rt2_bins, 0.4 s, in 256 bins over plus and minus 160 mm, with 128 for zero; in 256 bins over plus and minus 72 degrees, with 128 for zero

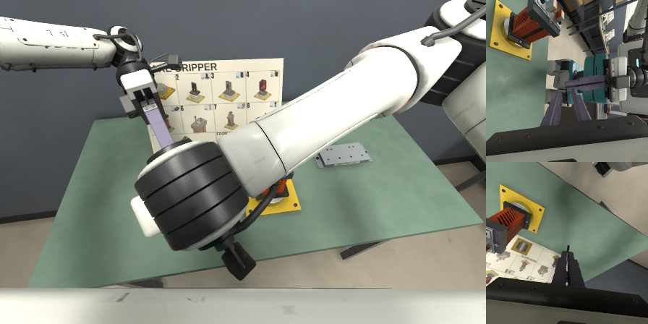R 321 97 1005, 43 24 -87, -49 87 0, 5. L 371 131 1032, -75 -43 -50, -44 -24 87, 24. Base. Head 0 54. Camera 143 0 1359, 58 0 -81, 0 -100 0

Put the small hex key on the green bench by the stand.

0 128 128 128 128 128 128 255 142 135 137 128 128 128 206 128 128 128 128 128
